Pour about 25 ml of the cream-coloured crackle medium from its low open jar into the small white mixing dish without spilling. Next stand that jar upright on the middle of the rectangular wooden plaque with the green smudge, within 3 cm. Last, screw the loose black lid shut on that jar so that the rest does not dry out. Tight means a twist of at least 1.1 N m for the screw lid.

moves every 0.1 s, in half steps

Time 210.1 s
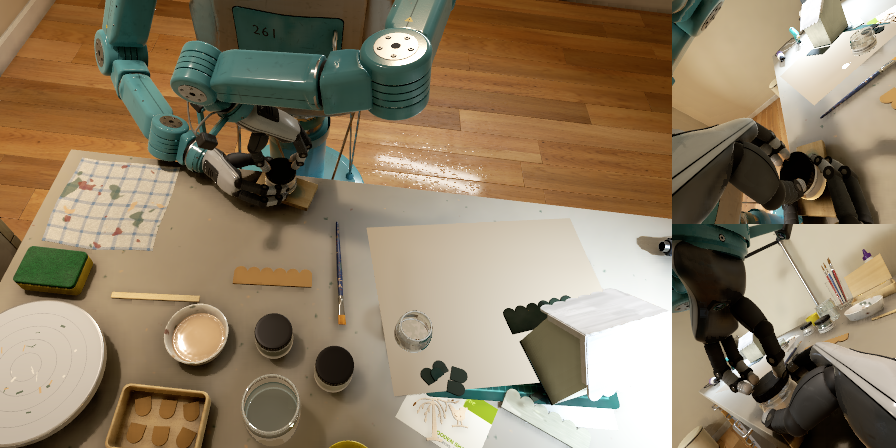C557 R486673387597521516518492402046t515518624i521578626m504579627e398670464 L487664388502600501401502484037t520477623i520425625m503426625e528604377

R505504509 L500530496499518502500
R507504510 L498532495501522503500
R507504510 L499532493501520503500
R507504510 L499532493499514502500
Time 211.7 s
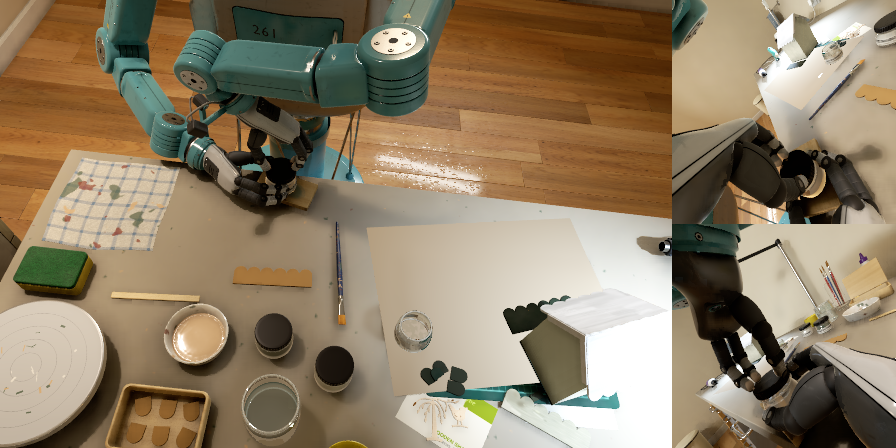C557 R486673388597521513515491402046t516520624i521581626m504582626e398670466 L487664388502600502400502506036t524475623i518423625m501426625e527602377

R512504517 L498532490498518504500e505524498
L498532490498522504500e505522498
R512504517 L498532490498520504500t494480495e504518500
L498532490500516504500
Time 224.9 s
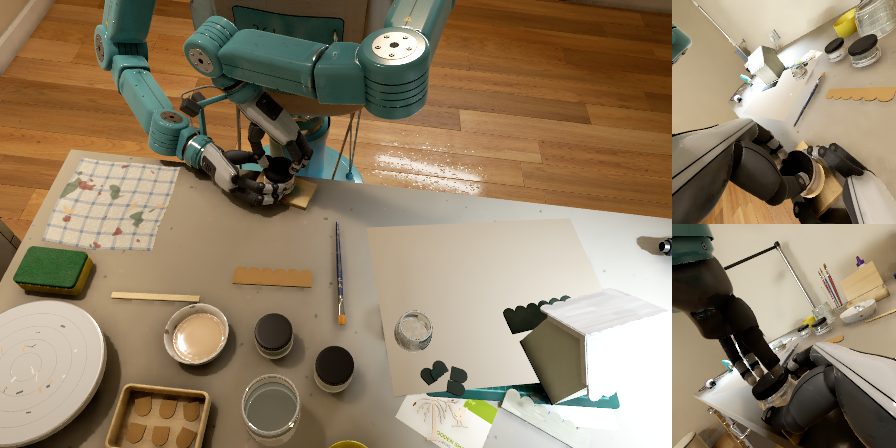C557 R485673388597521512514491401046t517520624i521581626m504581625e397670467 L486664389502600501408501539036t527474623i517422624m501424625e527604377

L492530490500516504500
R514506517 L492530490499516506500
R516506518 L492530490501516507500
hold
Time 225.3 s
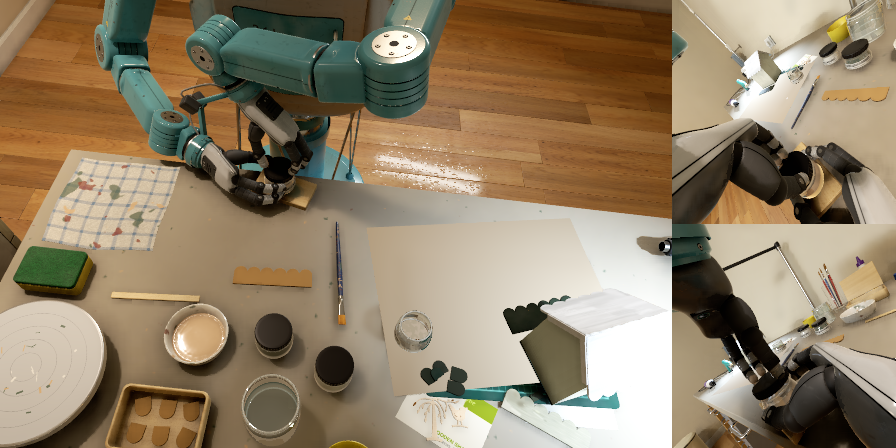C557 R485673388597521512514491401046t517521624i521581626m504582625e397670467 L486664388502600501410501544036t527474623i517422624m501423625e527603377

hold
R512506512 L493528490500492504500
R508506506 L496526489499476502500e497510501
R504506502 L500522491499468502500e497504501
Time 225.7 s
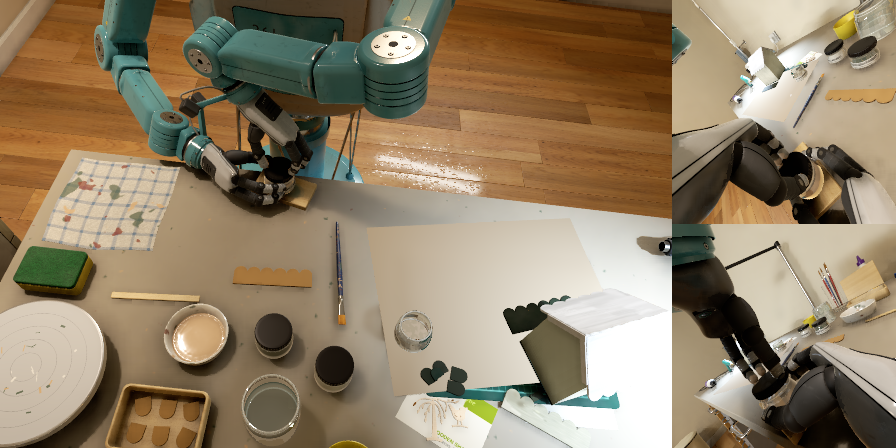C557 R485673388597521513515491401046t517520624i521581626m504582625e397670467 L486664388502600500407502536037t524475623i518423625m502423625e527603377

R501506498 L502518492499468502500e500502500
R501506498 L503516495502480501500
Rt500526493i499479496m500487497
hold
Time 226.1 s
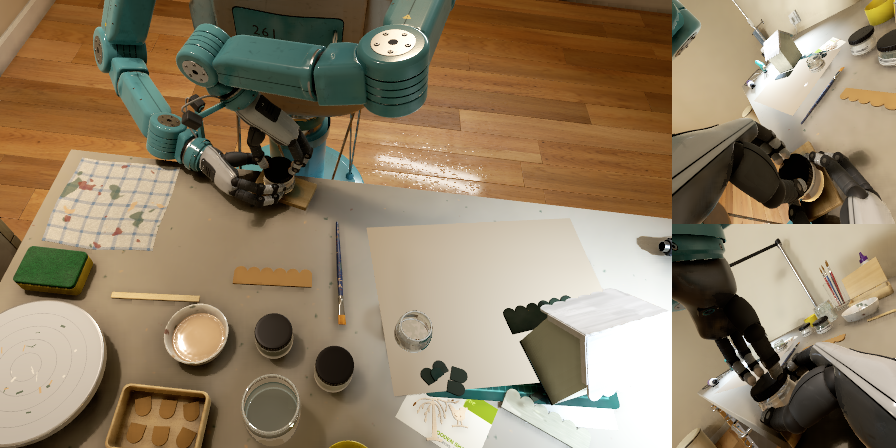C557 R485674388597521515517491402046t518518625i522579626m505580625e397670465 L486664387502600501402501521038t520477624i521425625m504424625e527602377

hold
R502504501502496501500 L500510496500502500500t497481495i500514498m500510498
R501504498 L500502496500500500500t496493499i500505500m500503499
L501498498500488500500t495508501i501494501m500495500e497492501
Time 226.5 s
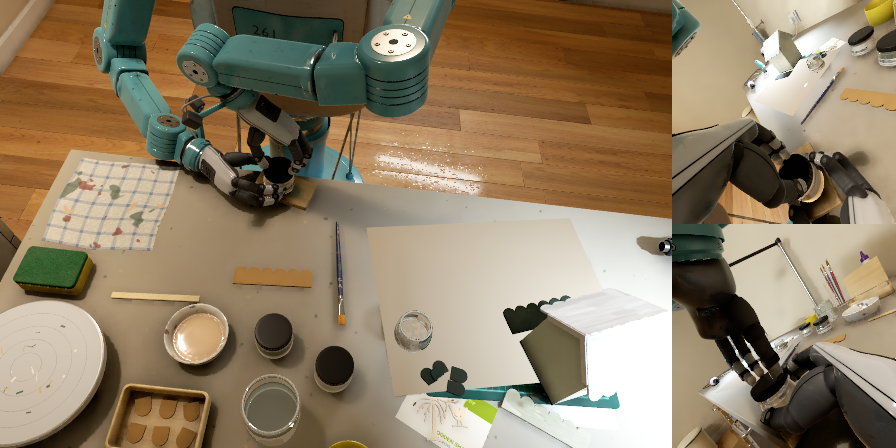C557 R485673387597521515517492402046t518518625i522578625m505579625e397670465 L486664387501600500402501521038t520477624i520426625m503424626e527602377

Rt500526493i499481496m500488498 L500496500500474500500t495513500i501490500m501492500
L500498504501466498500t496515500i501489500m501491500
Rt500528493 L500500504501464498500t499509500i500495500m500495500
L501504503501464498500t500503500m500499500
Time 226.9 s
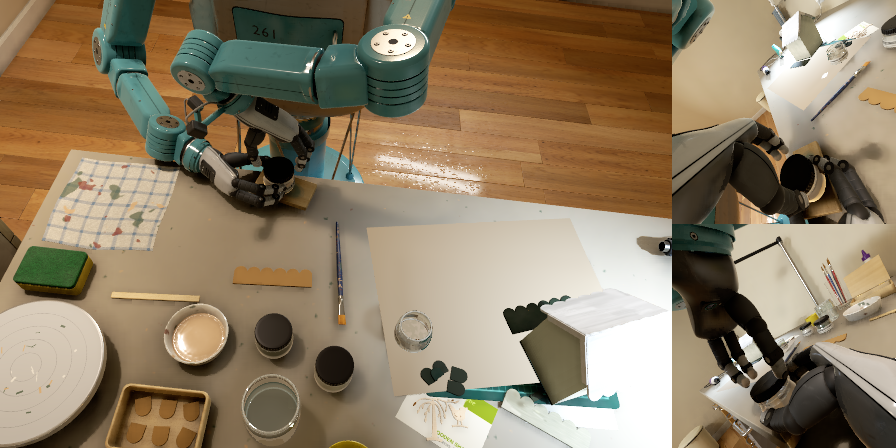C557 R485673387597521516518492402046t517517625i522578625m505579625e397670464 L486663388502600501400502498060t515491624i521416625m504415625e527602377

L501506503500466500500
L501510503500470500500
L499510502500476500500t500499500
L500508500501486498500
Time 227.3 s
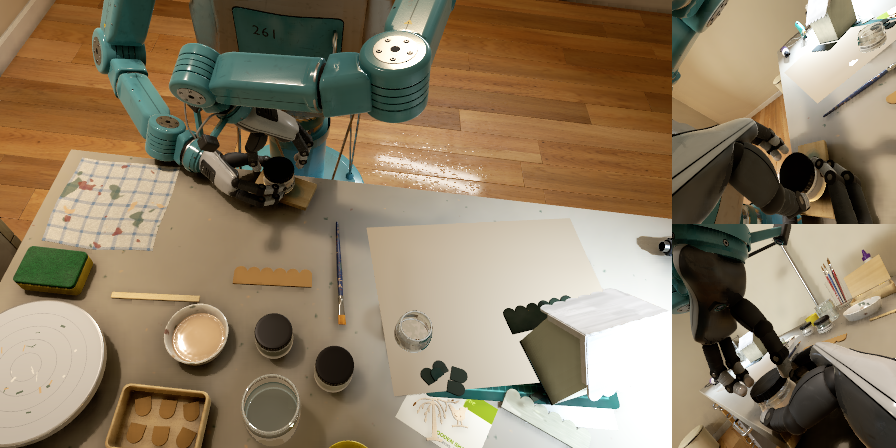C557 R485673387596521516518492402046t517517625i522578625m505579626e397670464 L486664388502600501403502477060t515491624i521416626m504416625e528604377

hold
L500500500500500500500
L500500500
hold
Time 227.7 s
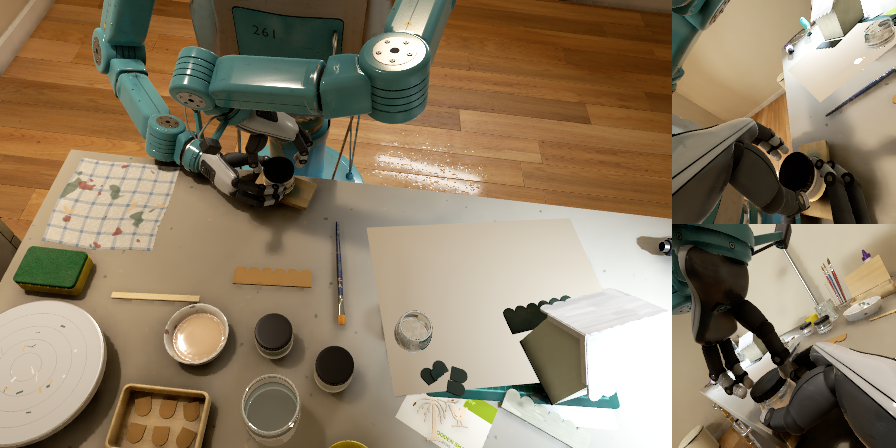C557 R485673387596521516518492402046t517517625i522578625m505579626e397670464 L486665388502600501403503474060t515491624i521416626m504416625e528605377

Lt500495500i500504500m500505500
hold
L502502501t500495500i500505500m500505500
Lt500501500i500505500m500505500
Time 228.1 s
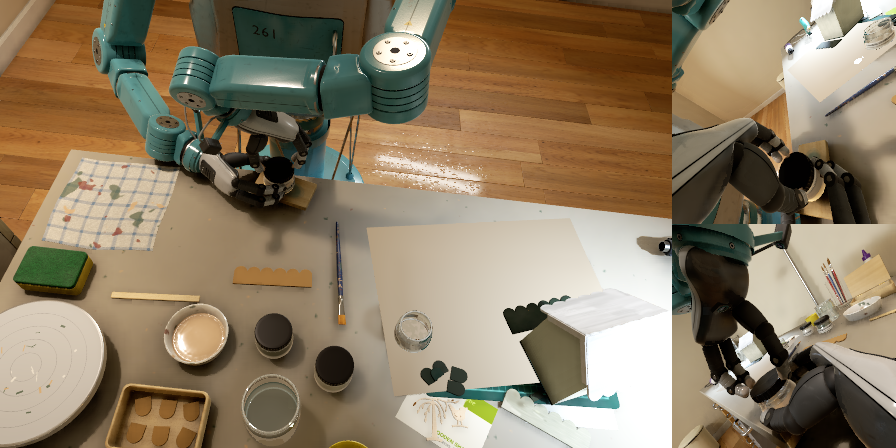C557 R485673387596521516518492402046t517517625i522578625m505579626e397670464 L486665388502600501403503475052t515487624i521420626m504421626e528605377

Lt500501500i500505500m500505500
Li500500499m500505500
Li500499500m500505500
Lt500494500i500504500m500501500
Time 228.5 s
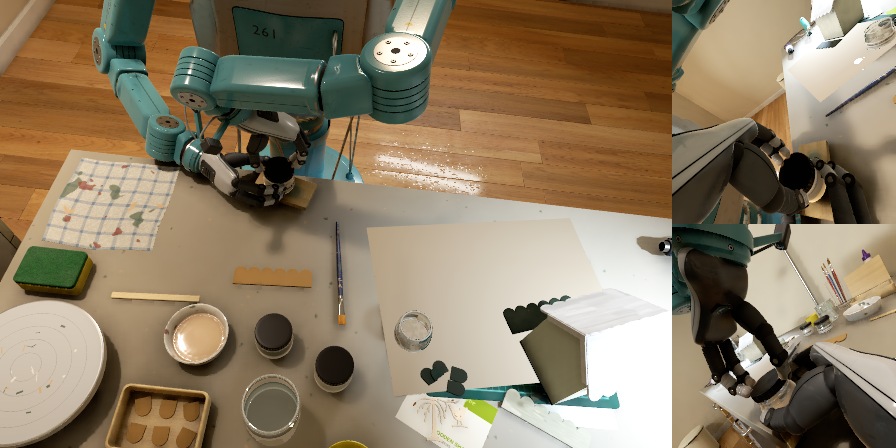C557 R485673387596521516518492402046t517517625i522578625m505579626e397670464 L487665388502600501403503475051t515489624i521421625m504425626e528605377

Lt501483498i500512499m500504498
Lt502473495i499517497m500508497
Lt502472494i499518496m500509497
Lt502474495i499518496m500509498
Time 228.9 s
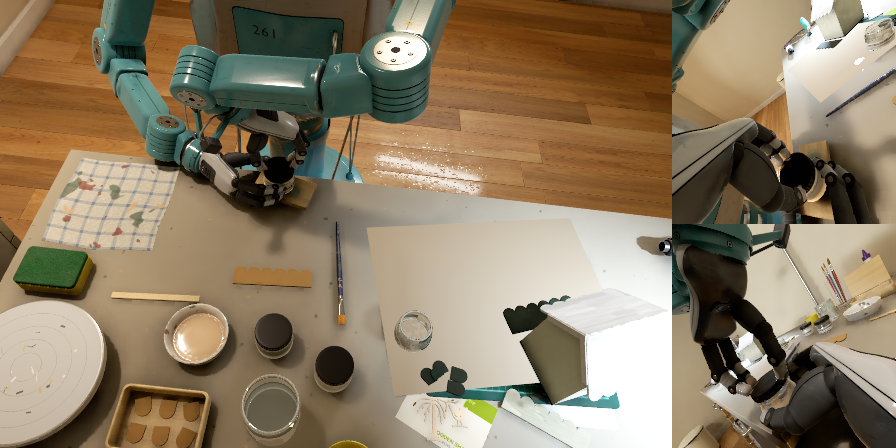C557 R485673387596521516518492402046t517517625i522578625m505579626e397670464 L486664388502600501403503475042t515484624i521426625m504427625e528604377

L501506498t501482497i500512498
Lt501486497m501507498
Lt502485497i500511498
Lt502484496i500512497
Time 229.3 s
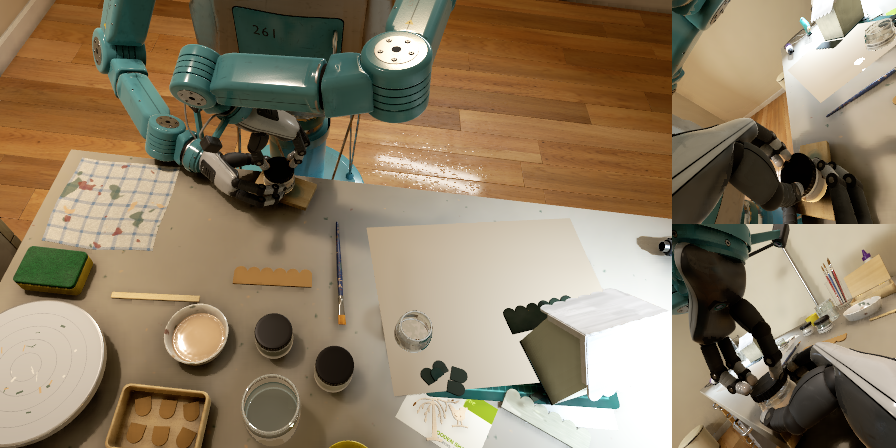C557 R485673387596521516518492402046t517517625i522578625m505579626e397670464 L487664388502600501403502475035t515478623i521429625m504428625e528604377

Lt502483496m500508498
Lt502482496i500513497
Lt502481496i500514497
Lt502480495m501509497
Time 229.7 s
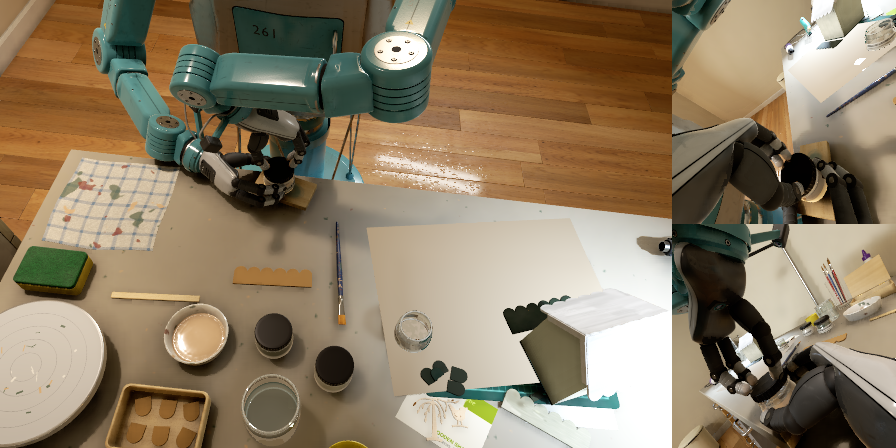C557 R485673387596521516518492402046t517517625i522578625m505579626e397670464 L487664388502600501403503475035t515478624i521429625m504428625e528604377

L499514497t502479494i499515496
L499520497
Rt501528493 L499526497
L499530497
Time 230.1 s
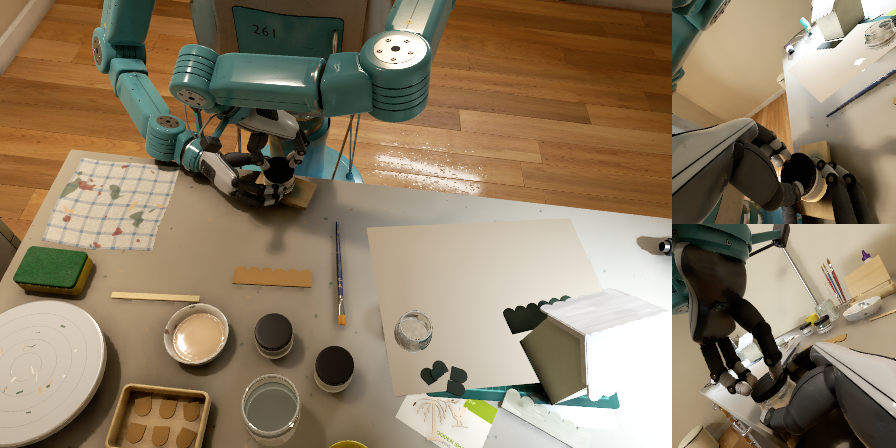C557 R485673388596521516518492402046t517517625i522578625m505579626e397670464 L487664388503600501403503475035t515478623i521428625m504428625e528604377

hold
hold
R501504503 L499530497502510501500
L501530498501518503500
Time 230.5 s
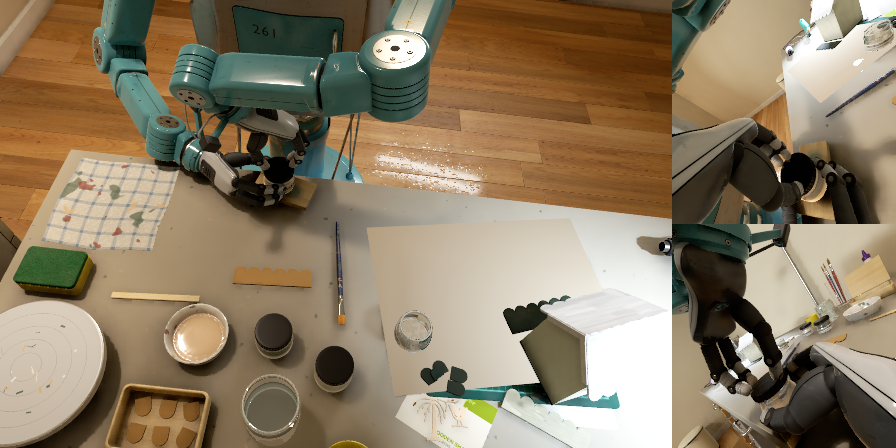C557 R485673388597521516518492402046t517518625i522578625m505579626e397670464 L486664388503600501403503477035t516478623i521428625m503428625e528604377

R502504505 L501530498501524503500
L499530497501522503500
R502504505 L499530497501516503500
hold
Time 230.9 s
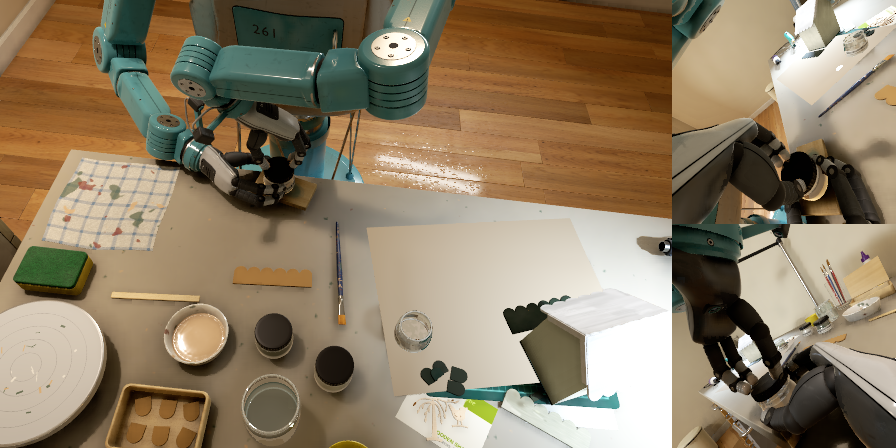C557 R485673388597521515517491402046t517518625i522579625m505580626e397670465 L486664389502600501401502490035t520478623i520427625m503429625e527604377

hold
R504504506 L498530495502510501500
R505504509 L499530493502518501500
R506504511 L499530493499522502500
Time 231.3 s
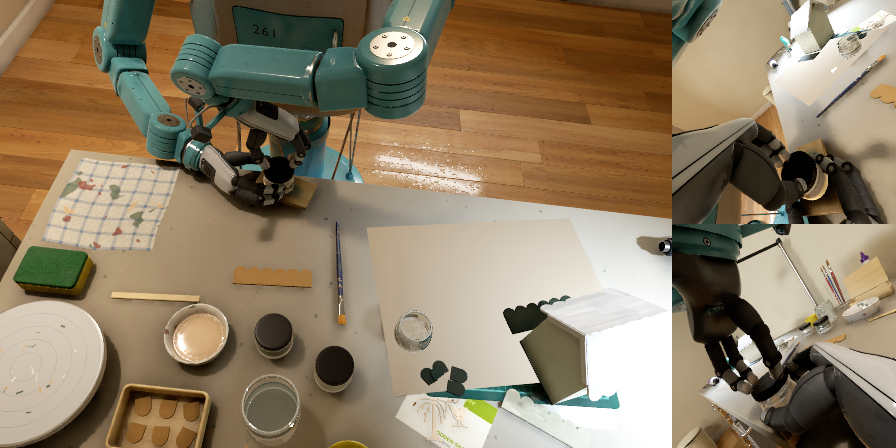C557 R485673388597521515517491402046t517519625i521579625m505580626e397670465 L486664389503600501400503495034t521477623i519427625m503429625e527603377

R508504512 L499530493499522502500
L497530492501516503500
Rt501524493i499478496m500485497
hold
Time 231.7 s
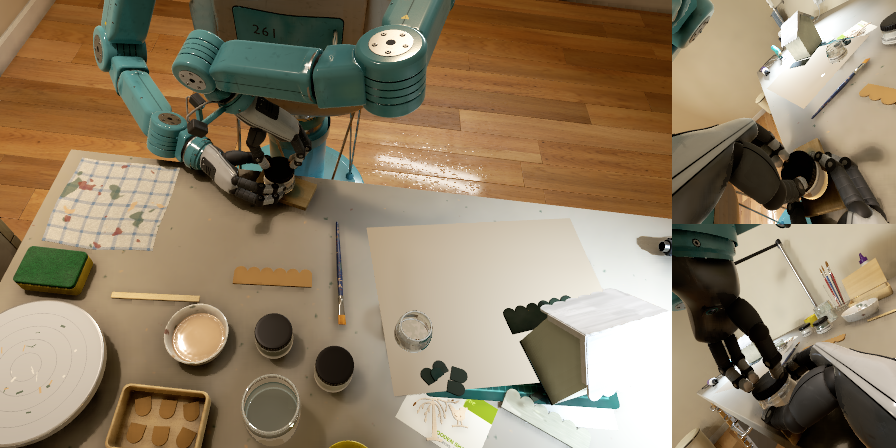C557 R485673388597521514516491402046t517520624i521580625m504581626e397670466 L486664389503600501400503503034t522477623i518426625m503428625e526603377

hold
L497532492499512502500
R508504512 L497532492498518504500e500520500
R509506513 L496532489500522504500e503522499
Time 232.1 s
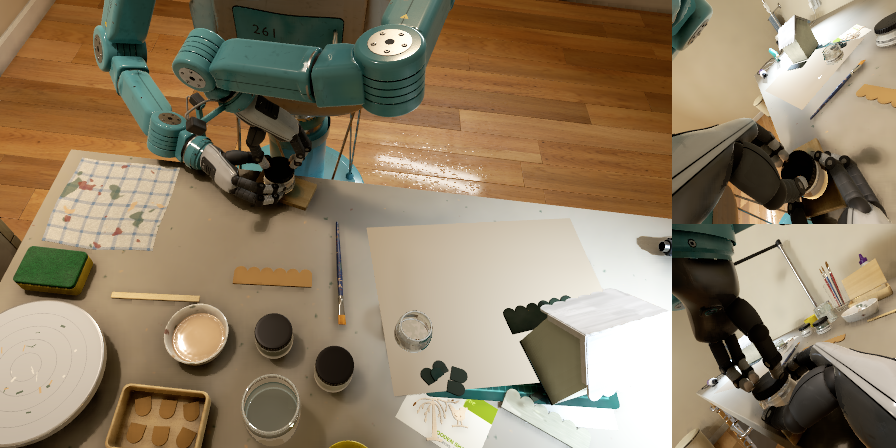C557 R485673388597521514516491402046t517520624i521581625m504582626e397670466 L486664389503600500400503508034t523476622i517426625m503428625e526603377

R509506513 L496532489500520504500e503518499
L496532489500514504500
hold
R509506513
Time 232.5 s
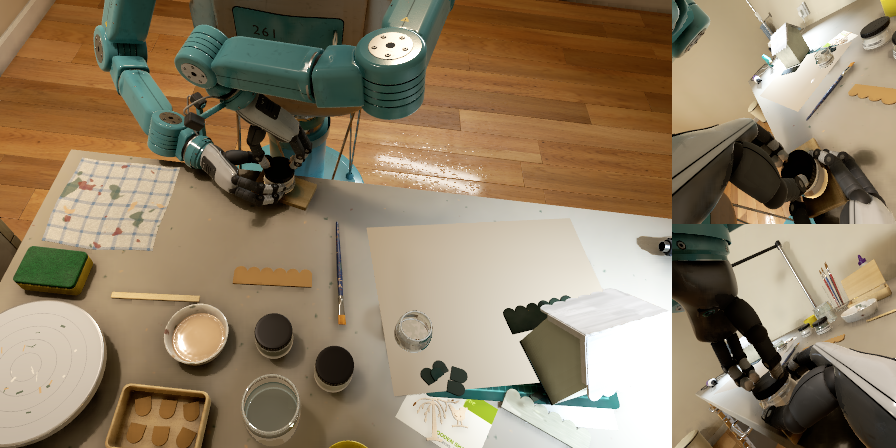C557 R485673388597521513515491402046t517521624i521581625m504582626e397670466 L486664389503600501401503514034t525475622i516426624m502428625e526604377

hold
hold
L494530489500512504500
R510506516 L494530489500518504500
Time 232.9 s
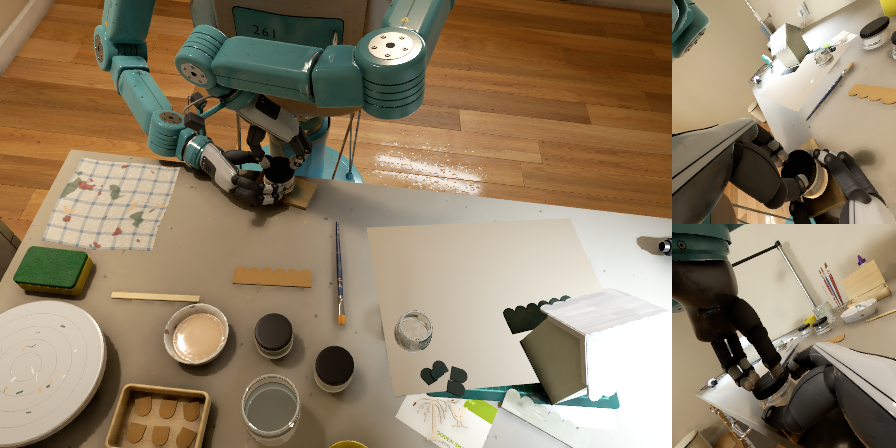C557 R485673388597521513515491402046t517521624i521581625m504582626e397670467 L486664389503600501401503516033t525475622i516425624m502428625e526604377

R511506518 L494530489500520504500
L493530486498520504500
L493530486t493483497
hold
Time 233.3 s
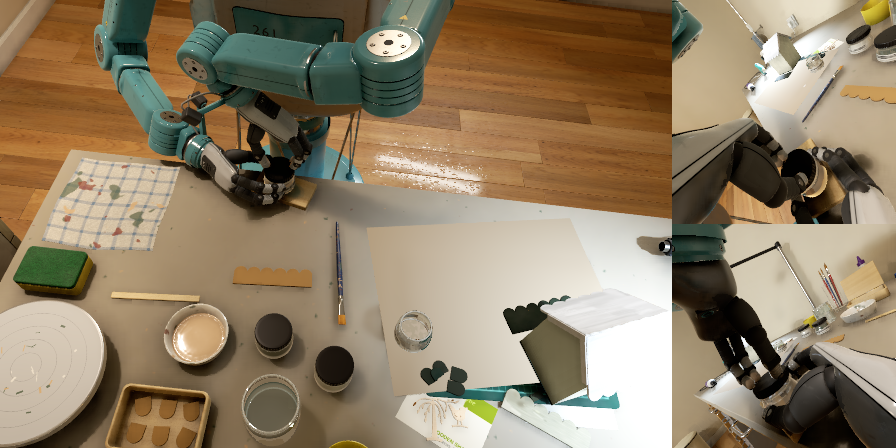C557 R485673389597521512514491401046t518522624i521582625m504583625e397670467 L486664390504600501403503524033t526473622i515425625m502427625e526603377

hold
L495530487499512506500
R512508517 L497530488499518506500
L497530488500520504500
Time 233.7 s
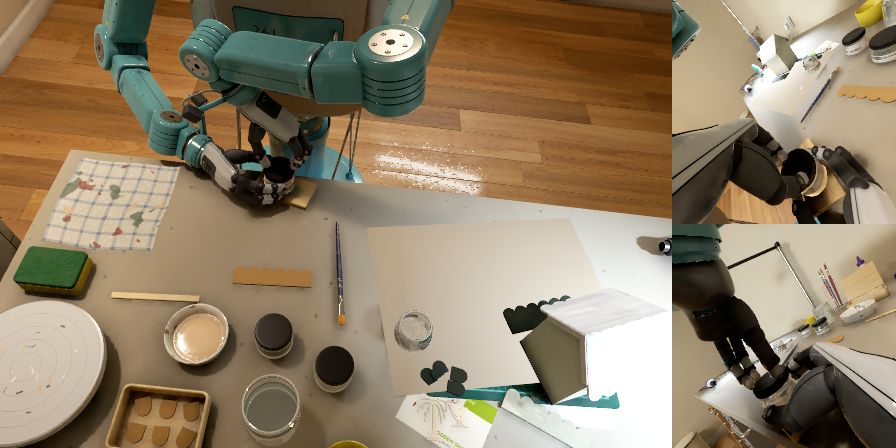C557 R485673389597521512514491401046t518522624i521583625m504583625e397670467 L486664390502600501404502528032t527473623i515424625m502427625e526603377

R514508517 L497530488500520504500
hold
hold
L495530487500508504500
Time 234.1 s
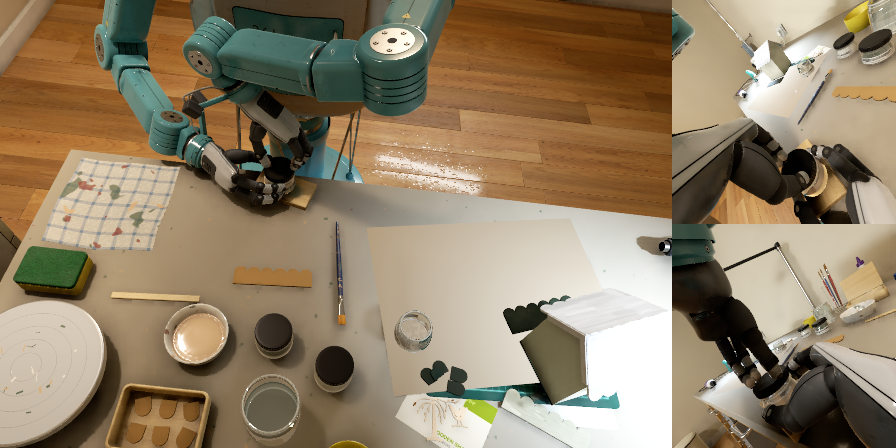C557 R485673389597521512514490401046t518522624i521583625m504583625e397670467 L487664390502600501406502533032t528473623i515425624m502428625e527602377

hold
hold
R510506511 L497528488501492503500
R506506505 L497526488499476502500
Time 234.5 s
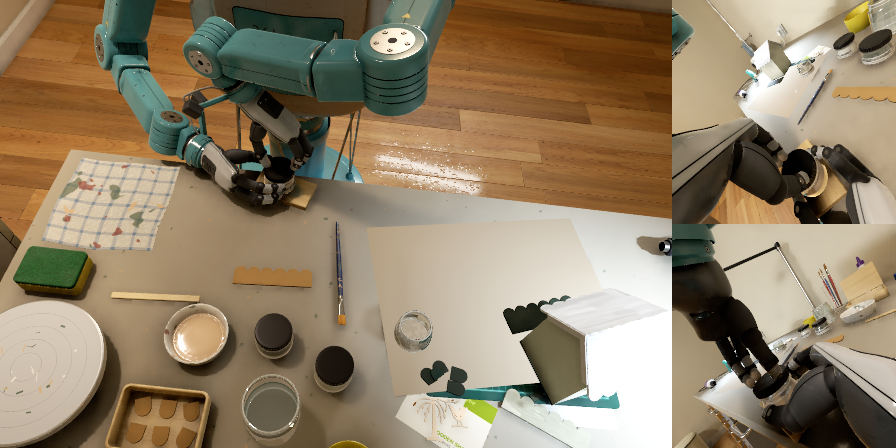C557 R485673389597521512514491401046t518522624i521583625m504583625e397670467 L487664390502600501405502531032t527473623i516425624m502428625e527602377

R504504500 L498522490500468500500
R503504495 L500516491500470500500e497508501
L501516494500482500500e500502500
L501516494500494500500
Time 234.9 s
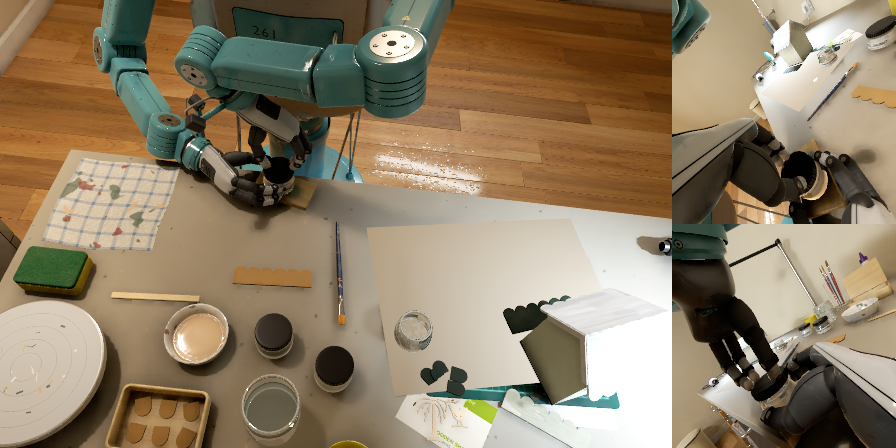C557 R485673388597521514517491402046t518519624i521579625m504580625e397670465 L486664389502600500401502510033t521475624i518426625m504427625e527603377

Rt500526493i499480497m500488498 L500516496
hold
hold
R502504501 L501506498t496485496i501515497m500507498
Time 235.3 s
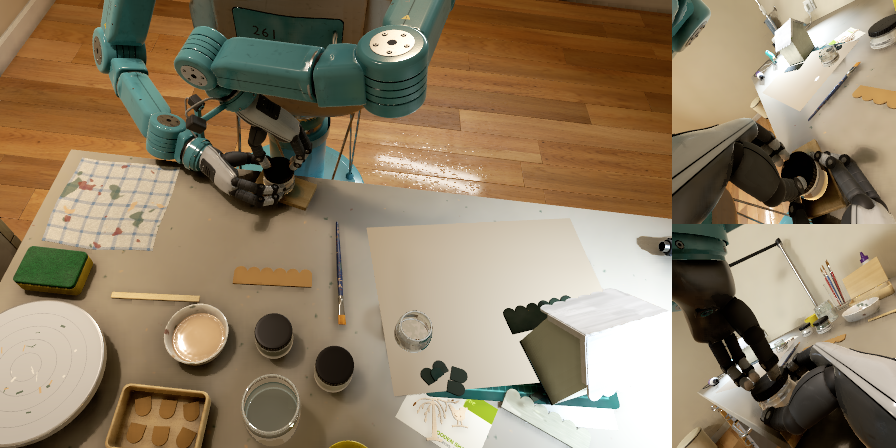C557 R485673388597521515517491402046t518519624i521579625m504580625e397670465 L487664389502600500400502510033t521475624i519427625m504427625e527603377

R500504500 L500494500t495498499i501503499m500499499
L497482501t496521502i501488501m500486501e497478501
Rt500525494 L497476501t497529503i502482501m500483501e497470503
L500484500m500487501
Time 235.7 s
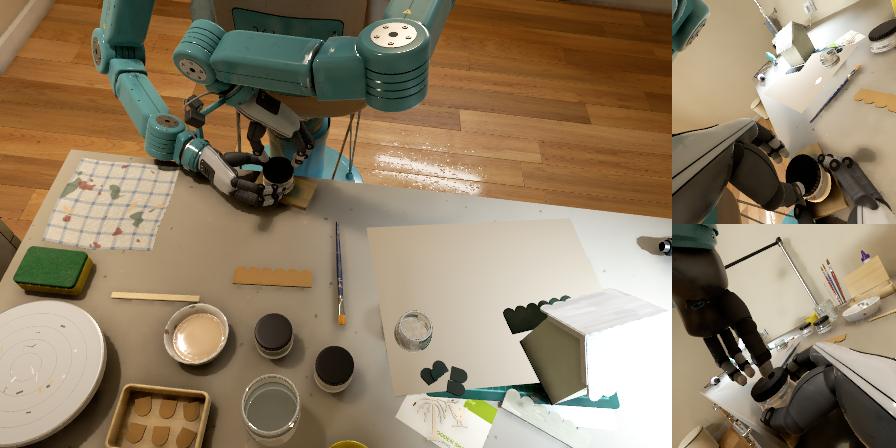C557 R485673388597521516518492402046t518518624i521579626m504580626e397670465 L487661389502600500401502510050t516484624i520419625m504419625e527599377

Rt500526493 L500494500
Lt500503500
hold
hold
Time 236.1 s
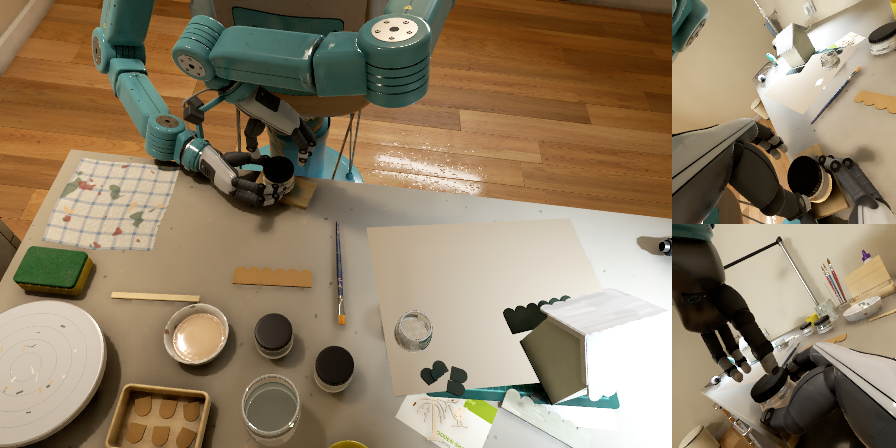C557 R485673388596521516518492402046t517518624i521578626m504579626e397670465 L487660389502600500401502510066t515494624i521413625m504413626e527598377

R500500500500500500500
hold
hold
hold
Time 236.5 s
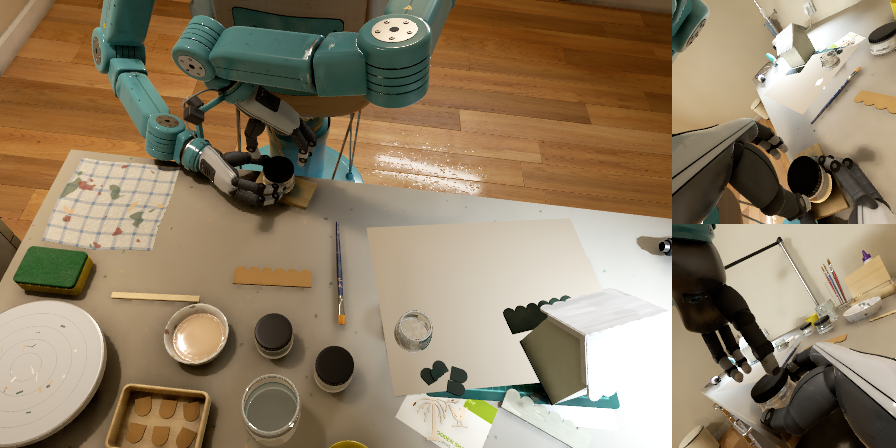C557 R485673388596521516518491402046t517518624i521578626m504579626e397670465 L487660389502600501401502510066t515494624i521412625m504413626e527598377

Rt501517497i500489499m500493499 L500482500
Rt500503500i500498500m500499500 L502460501e501462503
R496502498t500499500i500501500m500501500 L500442500e502442505
R490502498502500501500t500499500i500501500m500501500 L500436500e502434510
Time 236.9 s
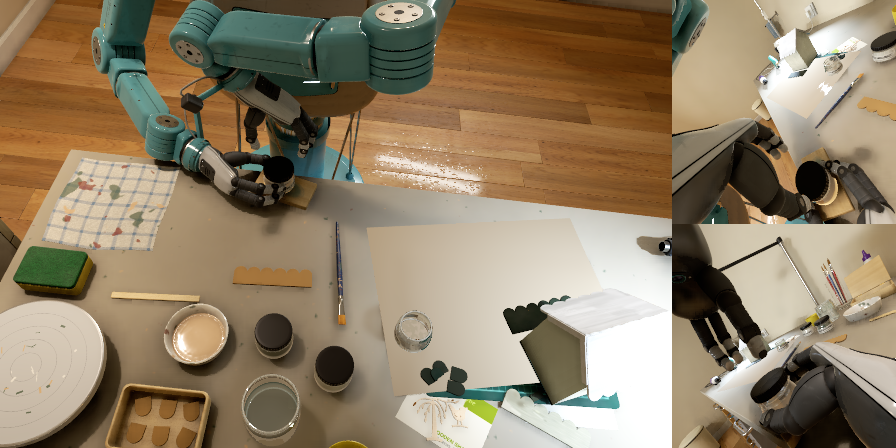C557 R485673388596521516518492402049t517516624i521579626m504580626e397670465 L487652389502600500401502510066t515494624i521412625m504413626e527591378

R469500495t500499500i500502500m500502500 L499434497e503436512
R449492492t500498500i500502500m500503500 L499436497e502440514
R434476491t499492500i500507500m500507500 L498448499e503454512
R430458489t499487500i500511500m500511500 L500462500e501462512
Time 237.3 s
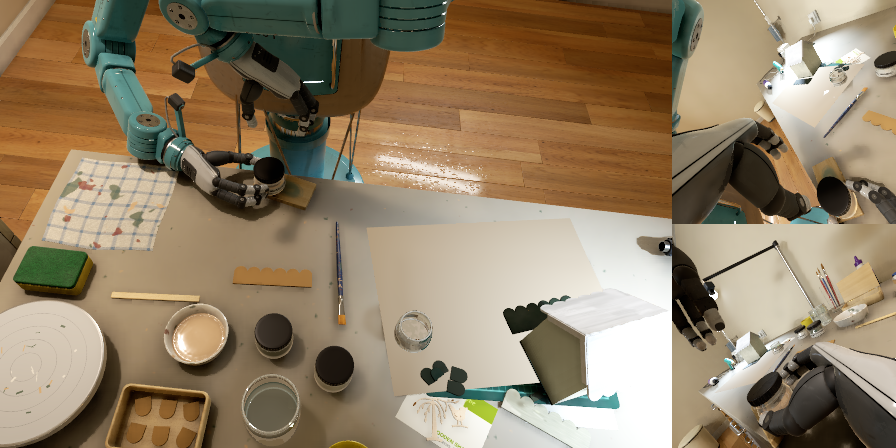C557 R475671386596521516518493402056t517513624i521583626m504584626e391666465 L486639389502600500401502510066t515494624i521412625m504413626e528579380

R435440492t499487500i500511500m500511500 L502476501
R445436494m500505499 L500488500
R467456496t499497499 L500494500
R489484499t499499500
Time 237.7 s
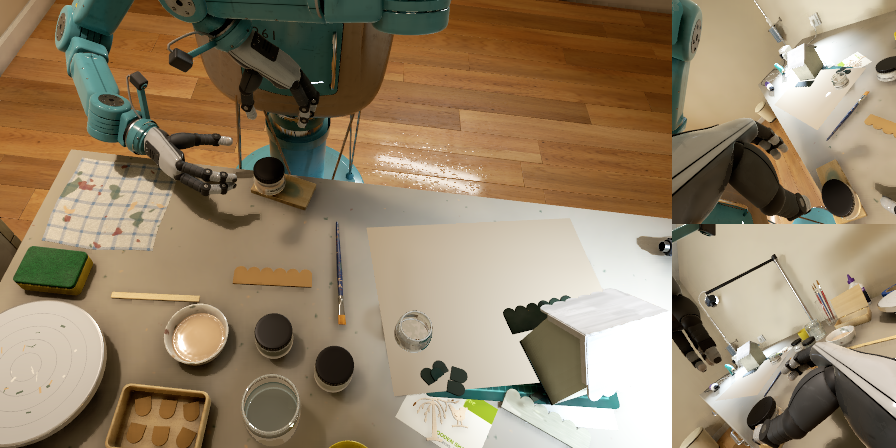C557 R464660385596521516518492402078t516500624i521594626m504593625e382660465 L487636389502600501401502510066t515494624i521412625m504413626e528576381

hold
hold
hold
hold
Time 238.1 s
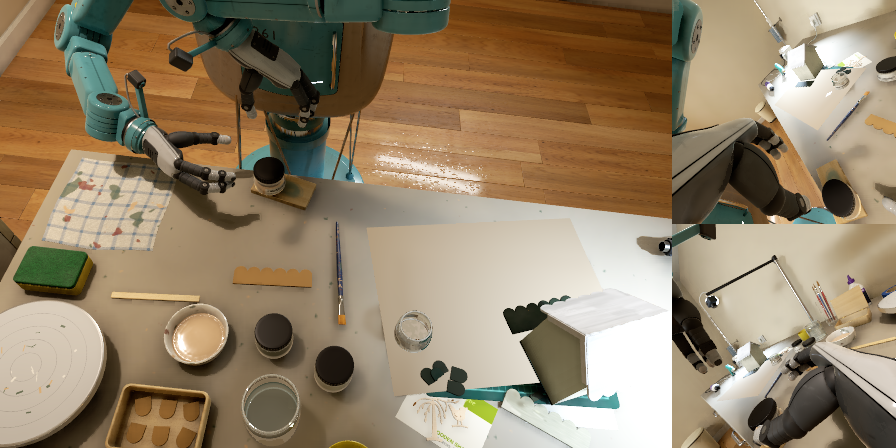C557 R464659385596521516518492402079t515500625i521594626m504593625e382660465 L487636389502600501401502510066t515494624i521412625m504413626e528576381

hold
hold
R499500502
hold
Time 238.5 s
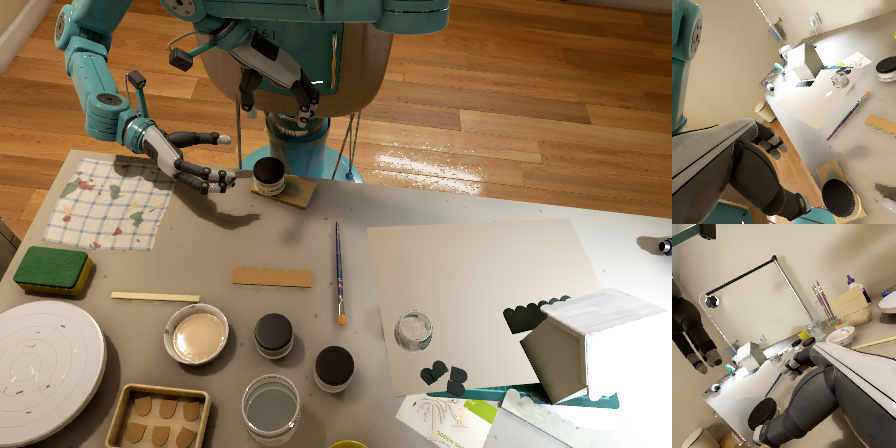C557 R464659385596521516518492402079t515500625i521594626m504593625e382660465 L487636389502600501401502510066t515494624i521412625m504413626e528576381

hold
hold
R479496497 L495524497t500503500i500497500m500497500
R459490494 L489550495499500502500
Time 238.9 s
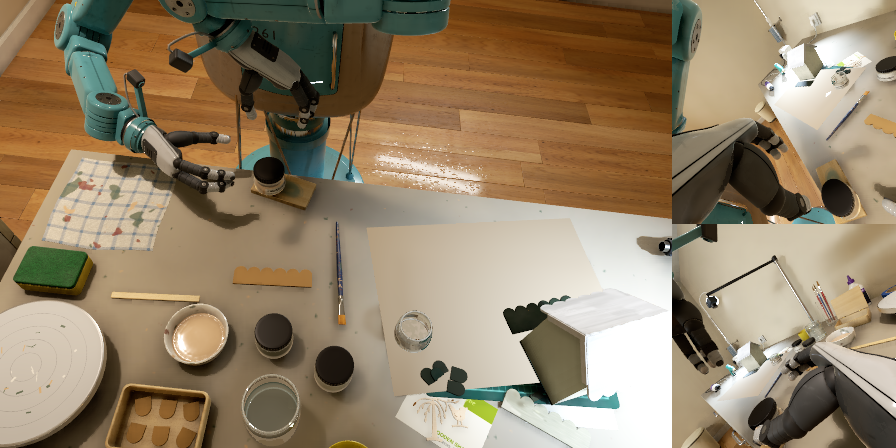C557 R462659385596521516518492402079t515500625i521594626m504593625e381660465 L486637389502600501401502510067t515494624i521412625m504412626e527577381

R451488492 L482574492499498502500e483552490
R457490493 L480586491498498504500e482574487
R472494494 L484586492e486588487
R485498495 L487572494e491574491
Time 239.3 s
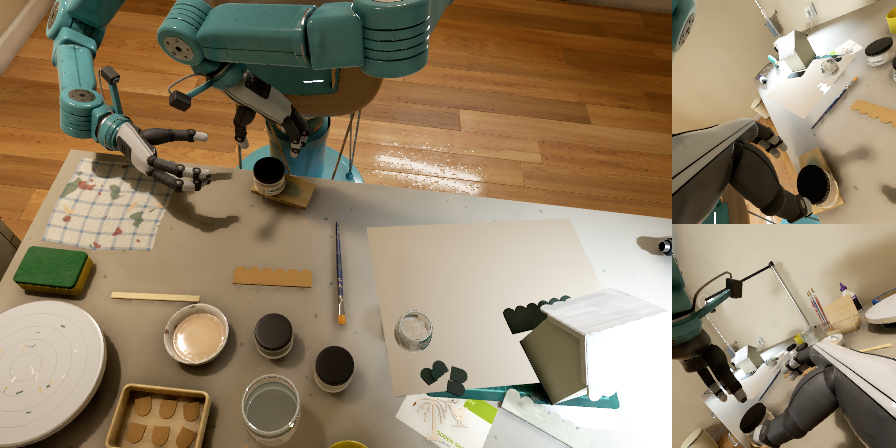C557 R454657384596521516518492402079t515500625i521594626m504593625e379657466 L483654387501600500400501510071t515496624i521410625m504410625e524591379

L494542495
L498514499
R499498502
hold
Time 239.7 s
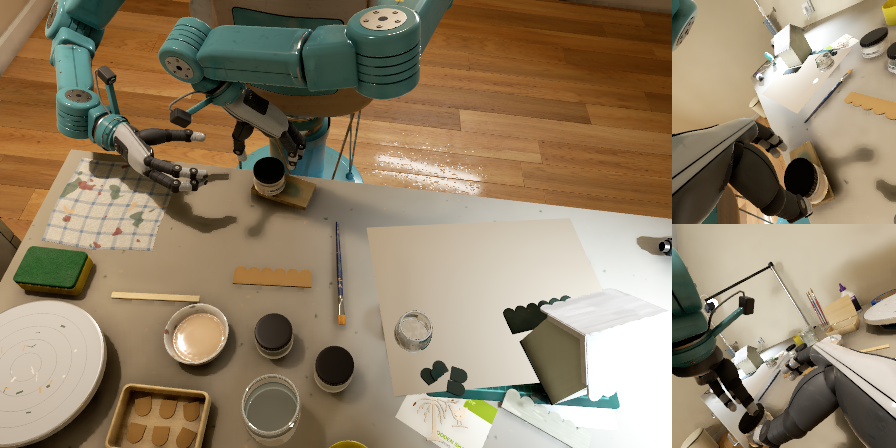C557 R453657383596521516518492402079t515500625i521594626m504593625e379657466 L482660387500600500400500510071t515496624i521410625m504410625e523596378

hold
L503520499e503524497
L503536499e506546496
L502536501
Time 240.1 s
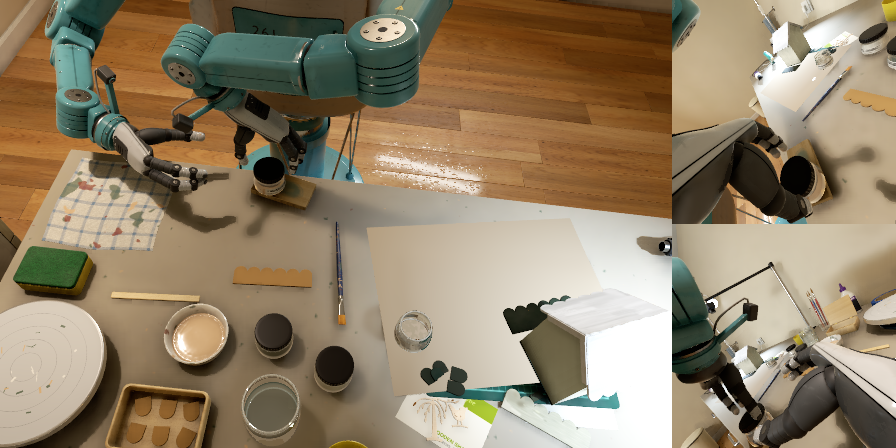C557 R453657383596521516518492402079t515500625i521594626m504593625e378657467 L482663386500600500400500510071t515496624i521410625m504410625e524601378

L500526500
R500500500
L500504500
hold
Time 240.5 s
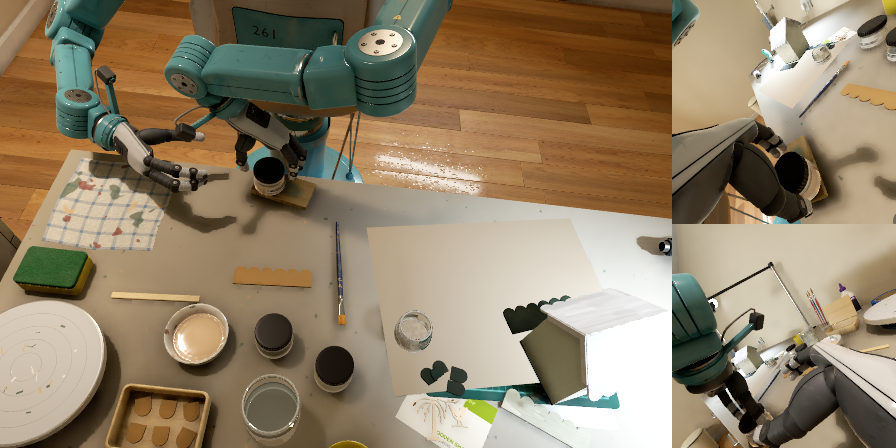C557 R453657383596521516518492402079t515500625i521594626m504593625e379657466 L482667386500600500400500510071t515496624i521410625m504410625e523603378

hold
Lt500494500i500505500m500505500
hold
Li500505500m500505500
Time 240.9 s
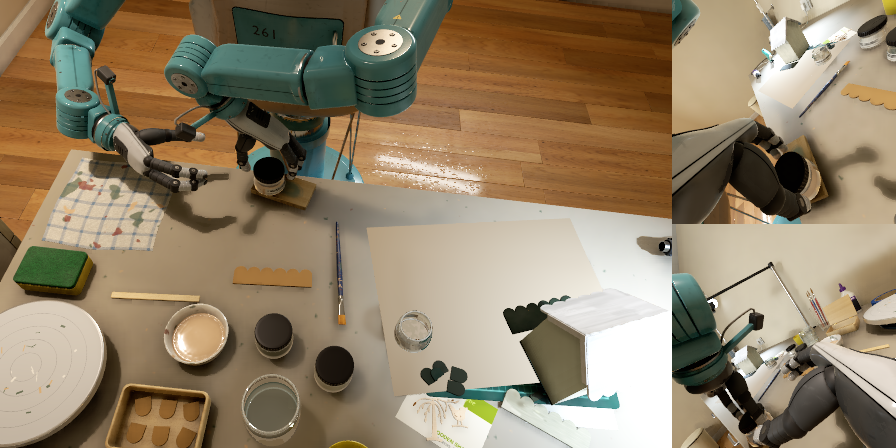C557 R453657383596521516518492402079t515500625i521594626m504593625e379657466 L482667387500600500400500510064t515492624i521413625m504414626e523603378

Lt500495500i500505500m500505500
Lt500495500i500505500m500505500
Li500505500m500505500
Lt500496500i500505500m500505500
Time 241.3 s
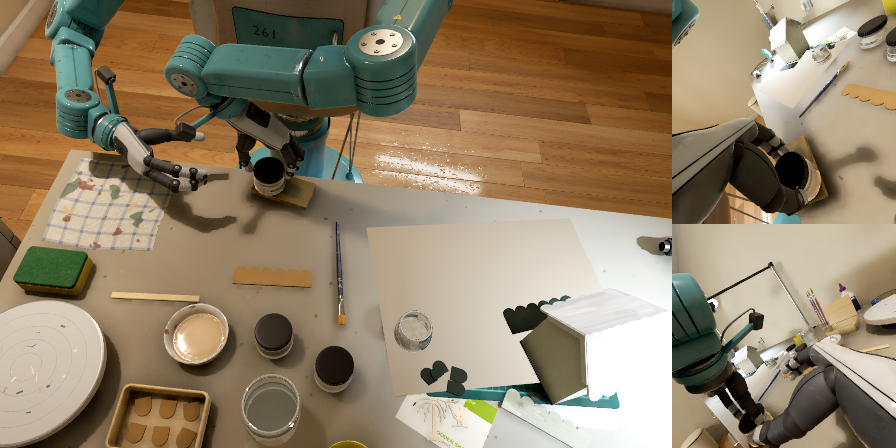C557 R453657383596521516518492402079t515500625i521594626m504593625e379657466 L482667387500600500400500510053t515487624i521419625m504420626e523603378

Lt500501500i500505500m500506500
Lt501500500i500501500m500501500
Lt500493499i500503499m500501499
Lt501486499i500505499m500501499
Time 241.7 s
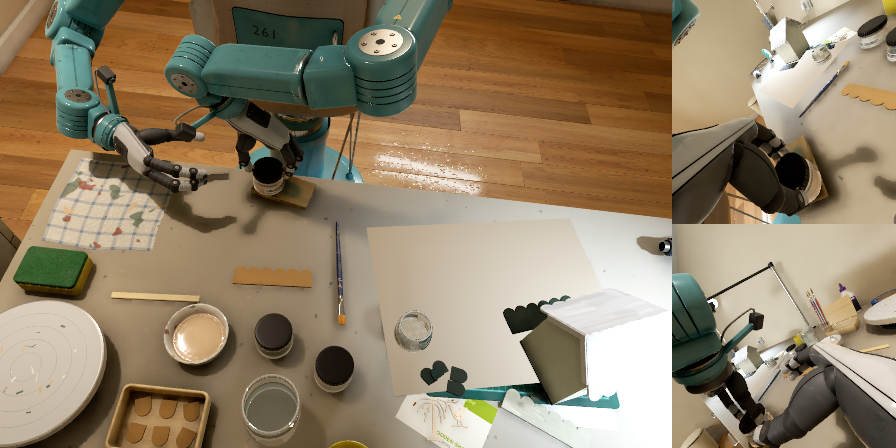C557 R453657383596521516518492402079t515500625i521594626m504593625e379657466 L482667387500600500400500510051t515488624i521421625m504422626e524603378

Lt501484498i500508499m500504499
hold
Lt500485498i499511499m501507499
hold
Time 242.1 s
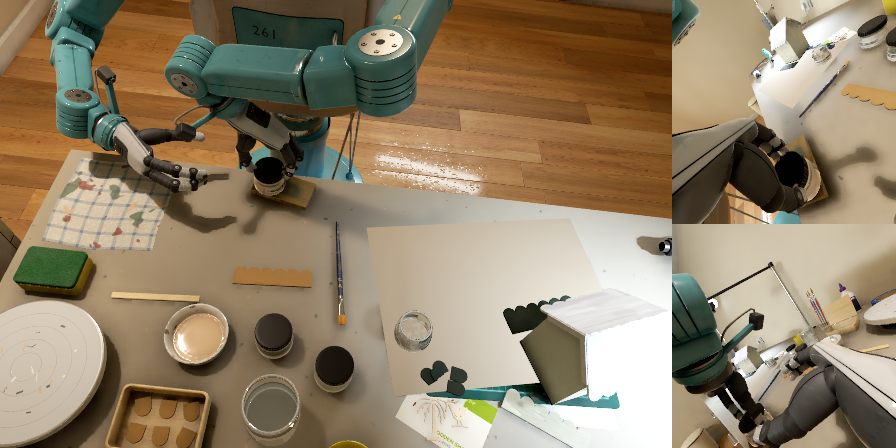C557 R453657383596521516518492402079t515500625i521594626m504593625e379657466 L482667387500600500400500510049t515485624i522421625m504422625e523603378

hold
L500494500
L503490499
L514490498
